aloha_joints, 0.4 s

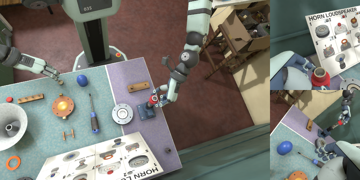R joints 155 2 -56 133 -65 -30 -82, 336 -282 199, 0 0 -100, 48 88 0, 81, tips 13 -10 103, 18 89 104, 3 89 105, -11 90 102. L joints 130 25 21 92 -15 -14 -1, 592 85 193, -13 -65 -75, -98 18 1, 19, tips 12 -17 104, 12 -59 105, 6 -38 53, -9 -36 47. Torso joints 679. Base. Camera 713 -121 807, -28 22 -93, 38 92 10
[2.262, 0.434, 0.359, 1.608, -0.269, -0.240, -0.026, 0.24, 0.012, -0.017, 0.104, 0.012, -0.059, 0.105, 0.006, -0.038, 0.053, -0.009, -0.036, 0.047, 2.704, 0.032, -0.970, 2.322, -1.136, -0.529, -1.428, 1.00, 0.013, -0.010, 0.103, 0.018, 0.089, 0.104, 0.003, 0.089, 0.105, -0.011, 0.090, 0.102, 0.679, 0.000, 0.000, 0.000]

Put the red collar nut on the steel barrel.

[2.236, 0.432, 0.356, 1.609, -0.279, -0.219, -0.040, 0.05, 0.014, -0.035, 0.100, 0.015, -0.041, 0.100, 0.006, -0.038, 0.053, -0.009, -0.036, 0.047, 2.704, 0.032, -0.970, 2.322, -1.136, -0.529, -1.428, 1.00, 0.013, -0.010, 0.103, 0.018, 0.089, 0.104, 0.003, 0.089, 0.105, -0.011, 0.090, 0.102, 0.679, 0.000, 0.000, 0.000]
